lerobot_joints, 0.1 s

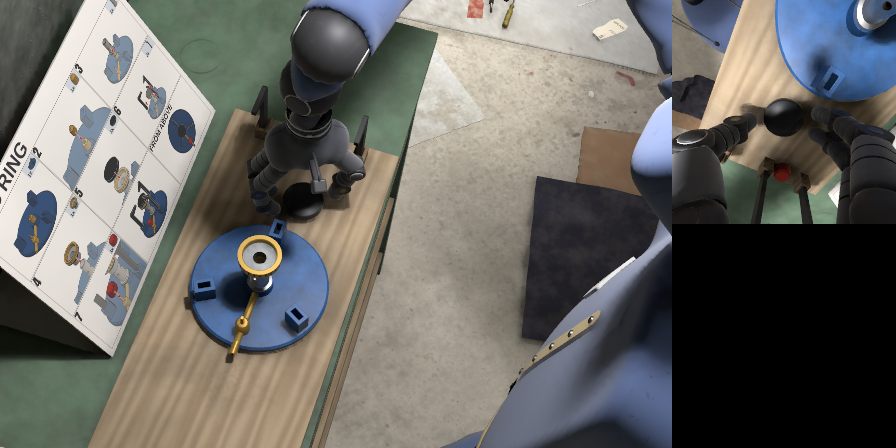R joints 115 22 -110 125 -68 13 144, 574 -5 48, 0 0 -100, 67 74 0, 70, tips 0 -47 176, 15 45 178, -15 45 178. Torso joints 581. Camera 103 640 1428, 26 -40 -88, -78 -62 6
{"j1.pos": 114.9, "j2.pos": 21.5, "j3.pos": -110.0, "j4.pos": 125.2, "j5.pos": -68.5, "j6.pos": 12.9, "j7.pos": 144.5, "grip.pos": 46, "thumb_x.pos": 0.0, "thumb_y.pos": -46.8, "thumb_z.pos": 176.3, "index_x.pos": 15.2, "index_y.pos": 45.5, "index_z.pos": 177.9, "middle_x.pos": -15.2, "middle_y.pos": 45.2, "middle_z.pos": 178.0, "t1.pos": 581.5}

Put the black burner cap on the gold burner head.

{"j1.pos": 114.0, "j2.pos": 21.4, "j3.pos": -110.5, "j4.pos": 125.0, "j5.pos": -68.1, "j6.pos": 11.8, "j7.pos": 143.8, "grip.pos": 46, "thumb_x.pos": 0.0, "thumb_y.pos": -46.3, "thumb_z.pos": 176.3, "index_x.pos": 15.2, "index_y.pos": 45.1, "index_z.pos": 177.9, "middle_x.pos": -15.2, "middle_y.pos": 45.1, "middle_z.pos": 178.0, "t1.pos": 581.6}
